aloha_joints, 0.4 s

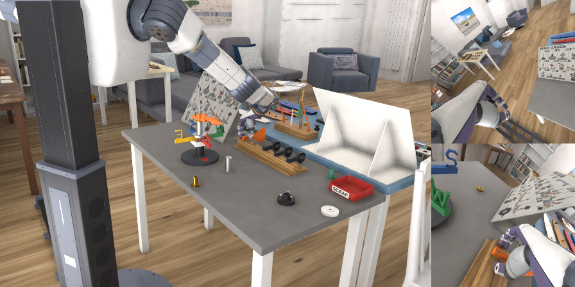R joints 47 23 -47 37 86 -56 -71, 644 -225 55, -3 2 -100, 49 87 0, 35, tips 15 21 124, 24 72 125, 7 72 125, -10 40 66, -21 39 60. L joints 49 102 -26 128 85 -75 57, 419 402 513, 5 -13 -99, -94 -35 0, 0, tips 15 -38 125, 16 -56 126, 6 -44 74, -10 -40 66, -22 -39 59. Torso joints 810. Base. Camera -752 -812 598, 82 44 -36, 47 -88 0
[0.857, 1.772, -0.457, 2.236, 1.488, -1.314, 0.990, 0.00, 0.015, -0.038, 0.125, 0.016, -0.056, 0.126, 0.006, -0.044, 0.074, -0.010, -0.040, 0.066, -0.022, -0.039, 0.059, 0.821, 0.398, -0.819, 0.651, 1.508, -0.977, -1.237, 0.37, 0.015, 0.021, 0.124, 0.024, 0.072, 0.125, 0.007, 0.072, 0.125, -0.010, 0.040, 0.066, -0.021, 0.039, 0.060, 0.810, 0.000, 0.000, 0.000]

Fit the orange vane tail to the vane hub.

[0.857, 1.772, -0.456, 2.236, 1.488, -1.314, 0.990, 0.00, 0.014, -0.039, 0.124, 0.016, -0.056, 0.126, 0.006, -0.044, 0.075, -0.010, -0.041, 0.066, -0.021, -0.039, 0.059, 0.821, 0.398, -0.819, 0.651, 1.508, -0.977, -1.236, 0.18, 0.015, 0.031, 0.124, 0.024, 0.062, 0.126, 0.007, 0.063, 0.125, -0.010, 0.040, 0.066, -0.021, 0.039, 0.059, 0.810, 0.000, 0.000, 0.000]
